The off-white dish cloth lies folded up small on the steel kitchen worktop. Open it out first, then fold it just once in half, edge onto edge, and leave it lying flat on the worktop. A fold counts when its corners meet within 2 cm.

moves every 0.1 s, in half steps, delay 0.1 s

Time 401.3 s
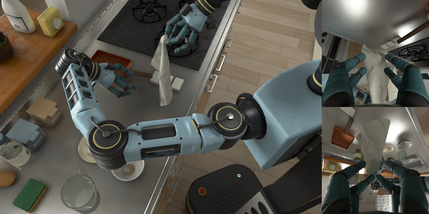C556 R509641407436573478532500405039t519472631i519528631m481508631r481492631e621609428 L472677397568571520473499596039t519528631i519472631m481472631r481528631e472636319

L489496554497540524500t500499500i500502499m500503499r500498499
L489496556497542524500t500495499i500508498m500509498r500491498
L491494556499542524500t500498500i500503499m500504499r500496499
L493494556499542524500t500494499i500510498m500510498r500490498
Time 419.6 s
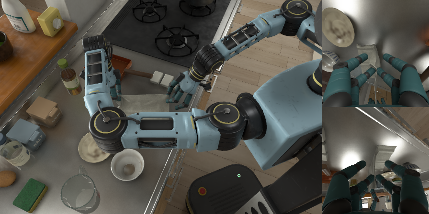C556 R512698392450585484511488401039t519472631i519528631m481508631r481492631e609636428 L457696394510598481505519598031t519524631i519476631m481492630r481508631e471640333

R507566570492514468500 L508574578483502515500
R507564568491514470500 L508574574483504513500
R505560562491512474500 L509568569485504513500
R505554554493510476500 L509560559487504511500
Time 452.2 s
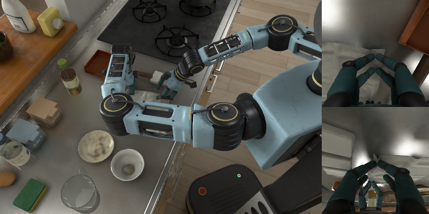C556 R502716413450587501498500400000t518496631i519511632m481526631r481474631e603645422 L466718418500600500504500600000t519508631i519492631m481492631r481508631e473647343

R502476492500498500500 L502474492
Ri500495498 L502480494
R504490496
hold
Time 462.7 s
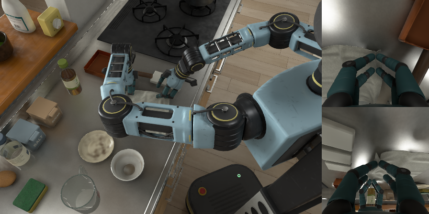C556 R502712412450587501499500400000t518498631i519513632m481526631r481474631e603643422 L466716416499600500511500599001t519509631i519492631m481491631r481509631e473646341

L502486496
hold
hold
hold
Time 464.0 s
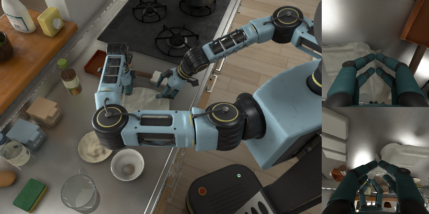C556 R502703403444583502504506400000t518498631i519513632m481526631r481474631e604637423 L465705407500600508510492599001t519509631i519492631m481491631r481509631e471642327

R496470416509486514500e485478485 L490470413514500497500
R494484412509486514500e479482479 L490486409514500497500
R494496410509486514500e477496477 L490498407516500497500
R496510412507486516500e475514477 L490512409516500497500
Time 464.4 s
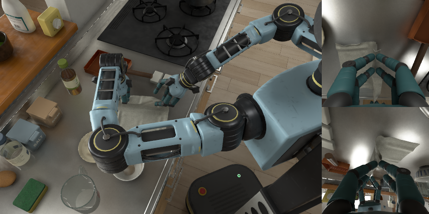C556 R500699390438578502511511401000t518498631i519513632m481526631r481474631e601634421 L463702394502599516510483598001t519509631i519492631m481491631r481508631e474638310

R496524414507484516500e481546481 L490524411516500499500e523486435
R498538418507484516500e487576483 L492538420516500499500e534480416
R497550428507484516500e493598482 L493550428516500499500
R499556442507486516500e501602482 L495558440516500499500
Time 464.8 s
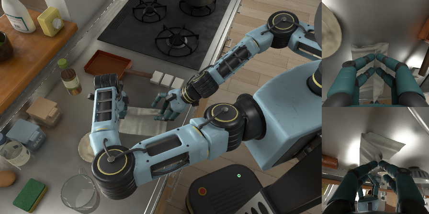C556 R499704378431573500518516403000t518498630i519513632m481526631r481474631e599643418 L461707382502597525510475596001t519509631i519492631m481491631r481508631e479635296

R500558456505488514500e505598480 L496560456512500499500
R501552472506492510500e507578482 L497552472510500498500
R503542484e509560486 L501542484
R504528492502498504500 L500526492
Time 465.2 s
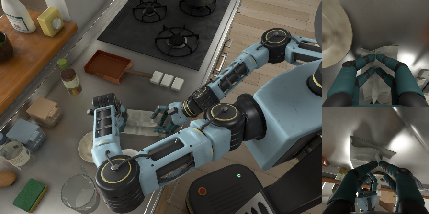C556 R499713372427569498521520405000t518498630i519513632m481526631r481474631e600656416 L461716376503595531510469595001t519509631i519492631m481491631r481508631e481634292

hold
hold
L504500498
hold
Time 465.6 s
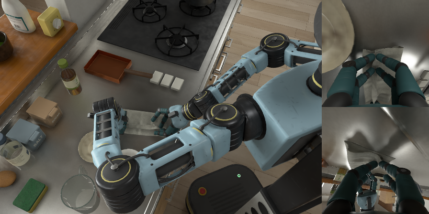C556 R499714372427568498522521405000t518498630i519513632m481526631r481474631e601659415 L461718376503595531510469594001t519509631i519492631m481491631r481508631e481634292

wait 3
R502498498
Rt500503498i500496498m500497500r500503500 Lt500501500i500498500m500498500r500502500
Rt500477500i500510499m500496500r500504500 L502498500498500500500t500513500i500486500m500486500r500514500
R502498498496500500500t500473500i500511498 L502498500494500502500m500487500
R502500498494500498500t500478500i500510499 L502496500490500502500
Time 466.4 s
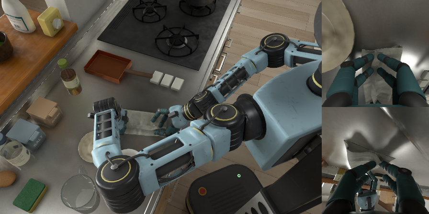C556 R499714372427568498522521405021t518481631i519519631m481523631r481477631e601659415 L461718376503595530510470595019t519518631i519483631m481483631r481517631e481634293

R502500500490500498500t500495500i500504500 L502496500486500501500
R502500500490500498500t500503500i500500501 L502496500482500503500m500498500
R502500500488500497500 L502496502480500503500
R502498498488500497500i500499500 L504496500480500503500
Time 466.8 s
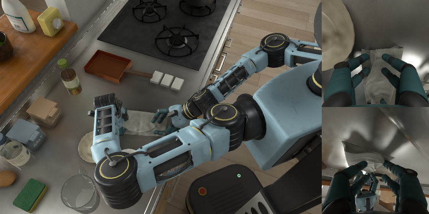C556 R499715372428569494522515404030t518477631i519523631m481522631r481478631e601659416 L461717376502597522510478597027t519522631i519478631m481478631r481522631e479635296

R502498498488500497500 L502496502480500503500
R504500498488500497500 L502496500482500503500
R504500498490500498500 L502498500484500503500
L502498500488500501500
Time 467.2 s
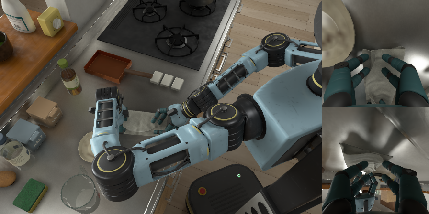C556 R499715372429569490522509403029t518477631i519522631m481522631r481478631e602659416 L460717376501599512510488599027t519522631i519478631m481478631r481522631e477636299

hold
hold
hold
hold
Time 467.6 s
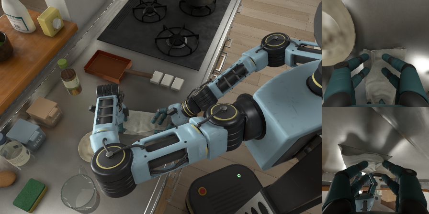C556 R499715371429570489522507403029t518477631i519522631m481522631r481478631e602659417 L460717376501600509510491599027t519522631i519478631m481478631r481522631e477637301

R502498498496500500500 L504496498494500502500
R504498496494500500500 L504496496488502501500
R504498494490500500500 L506496494480502503500
R506496492488502499500 L506496492476500503500
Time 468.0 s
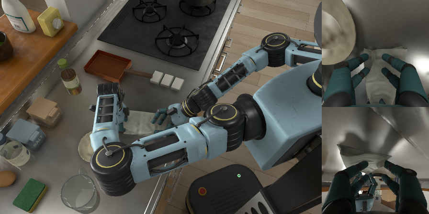C556 R499715371429570487522505403029t518477631i519522631m481522631r481478631e602659417 L461717376501600504511496599027t519522631i519478631m481478631r481522631e476637302

R506496490486502497500 L508496492472500505500
R506496490484502497500 L508494490470500505500
R507496488484502497500 L508494490468500504500
R507498488482502497500 L509496488468500504500
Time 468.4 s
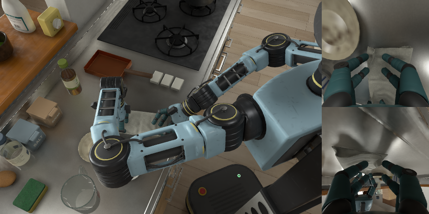C556 R500714370430569483521497402029t518477631i519522631m481522631r481478631e603660417 L462716374499599489511511599027t519522631i519478631m481478631r481522631e474639308

R507496486482502497500 L509496486470500505500
R507496484482502497500 L509496484470500505500
R507496480480502497500 L509494482470500505500
R507494476480504495500 L509492478472500503500
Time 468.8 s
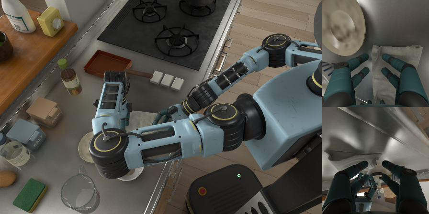C556 R500714367431569477520487403029t518477631i519522631m481522631r481478631e604661417 L462716372497596473510527596027t519522631i519478631m481478631r481522631e473641314

R507486472480504495500 L509484474478500503500
R507474472482506495500 L507474470488500501500
R507456480488506495500 L507460478502500500500
R506442496496506494500 L509448488516500499500
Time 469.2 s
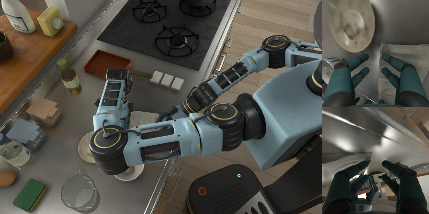C556 R501711364432568472516477404029t518477631i519522631m481522631r481478631e604662417 L463713368496594465510535593027t519522631i519478631m481478631r481522631e473641313

R507436512506506494500 L508442502524500497500
R509440526512506493500 L507444514528500495500
R510448537516506493500 L505450524530500495500
R510456543518506491500 L505458528530500495500
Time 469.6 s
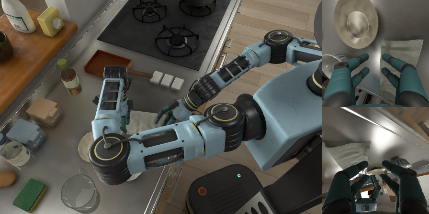C556 R502702367434572477513481403028t518477631i519522631m481522631r481478631e603656419 L464705369497598478511522597027t519522631i519478631m481478631r481522631e475638306

R510466543516506493500 L505466528526500497500
R510474537514504493500 L505474524522500497500
R507482526 L505482518
R505490514
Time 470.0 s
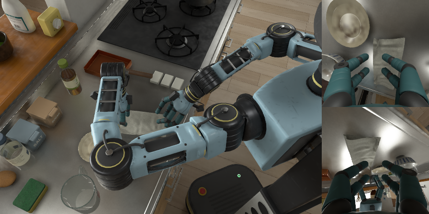C556 R503697373436576485510488401028t518477631i519522631m481522631r481478631e603651421 L465700374499600491511509599027t519522631i519478631m481478631r481522631e476637304

L502494504504500500500
R504498500502502500500
hold
hold
